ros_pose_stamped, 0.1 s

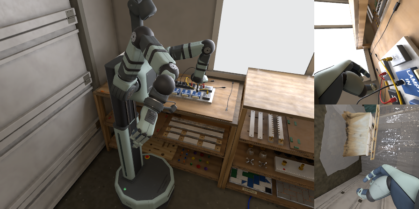R 354 -530 522, -55 -32 -77, 51 -86 0, 11, tips 13 22 104, 13 56 105, 6 37 62, -8 34 55. L 279 514 175, -41 55 -72, -72 -68 -11, 11, tips 13 -22 104, 13 -56 105, 6 -36 63, -9 -34 55. Base. Camera 641 -902 996, -39 71 -58, 89 46 -3
right_pose: {position: {x: 0.3538, y: -0.5305, z: 0.5220}, orientation: {x: 0.908, y: 0.247, z: -0.327, w: 0.089}}
right_gripper: {position: 0.0113}
right_thumb: {thumb_x: 0.0128, thumb_y: 0.0224, thumb_z: 0.1044}
right_index: {index_x: 0.0128, index_y: 0.0560, index_z: 0.1052}
right_middle: {middle_x: 0.0057, middle_y: 0.0366, middle_z: 0.0620}
right_ring: {ring_x: -0.0081, ring_y: 0.0337, ring_z: 0.0554}
left_pose: {position: {x: 0.2794, y: 0.5143, z: 0.1748}, orientation: {x: -0.860, y: 0.349, z: 0.317, w: 0.193}}
left_gripper: {position: 0.0115}
left_thumb: {thumb_x: 0.0128, thumb_y: -0.0222, thumb_z: 0.1045}
left_index: {index_x: 0.0128, index_y: -0.0564, index_z: 0.1051}
left_middle: {middle_x: 0.0055, middle_y: -0.0362, middle_z: 0.0627}
left_ring: {ring_x: -0.0086, ring_y: -0.0339, ring_z: 0.0553}
base: {forward: 0.0000, left: 0.0000, turn_left: 0.000}

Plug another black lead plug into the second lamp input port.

right_pose: {position: {x: 0.3540, y: -0.5305, z: 0.5219}, orientation: {x: 0.908, y: 0.247, z: -0.327, w: 0.089}}
right_gripper: {position: 0.0111}
right_thumb: {thumb_x: 0.0126, thumb_y: 0.0224, thumb_z: 0.1044}
right_index: {index_x: 0.0128, index_y: 0.0558, index_z: 0.1052}
right_middle: {middle_x: 0.0057, middle_y: 0.0366, middle_z: 0.0622}
right_ring: {ring_x: -0.0081, ring_y: 0.0337, ring_z: 0.0555}
left_pose: {position: {x: 0.2889, y: 0.5180, z: 0.2000}, orientation: {x: -0.884, y: 0.322, z: 0.279, w: 0.193}}
left_thumb: {thumb_x: 0.0128, thumb_y: -0.0217, thumb_z: 0.1047}
left_index: {index_x: 0.0128, index_y: -0.0561, index_z: 0.1051}
left_middle: {middle_x: 0.0055, middle_y: -0.0362, middle_z: 0.0629}
left_ring: {ring_x: -0.0086, ring_y: -0.0335, ring_z: 0.0551}
base: {forward: 0.0001, left: 0.0002, turn_left: 0.000}
